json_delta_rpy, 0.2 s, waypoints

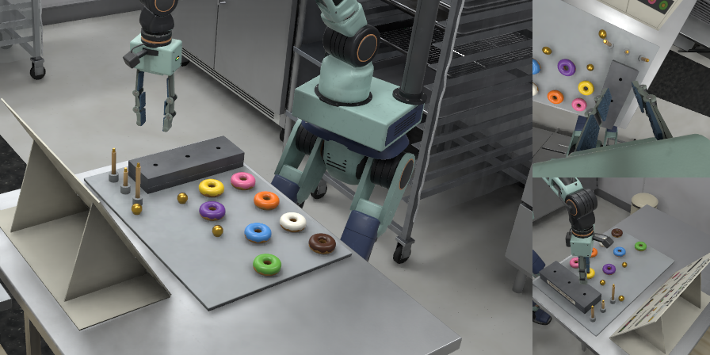R 557 -179 172, 0 0 -100, 31 -95 -1, 49. Base. Camera 1871 941 1098, -72 -45 -52, -57 81 9

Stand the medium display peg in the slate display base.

{"arm": {"position": {"x": 22.5, "y": -22.9, "z": -16.6}, "rotation": {"roll": -0.1, "pitch": -0.2, "yaw": 2.5}, "grip": 0.33}, "base": {"forward": -0.1, "left": 0.0, "turn_left": 0.0}}
